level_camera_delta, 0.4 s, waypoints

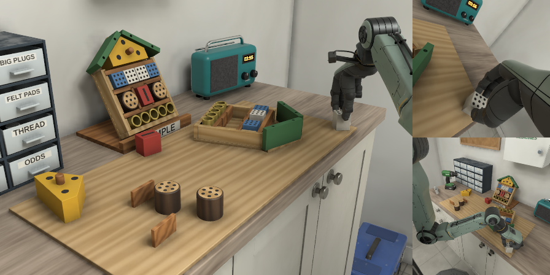R 374 407 1117, 0 100 0, 1 0 100, 32, tips 19 29 148, 31 80 150, 8 81 149, -13 48 75. Base. Camera 469, 0 40 92, 100 0 0

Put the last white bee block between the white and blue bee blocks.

R496473499500499500485t503524494i498487497m499490497r500501495 B500500500
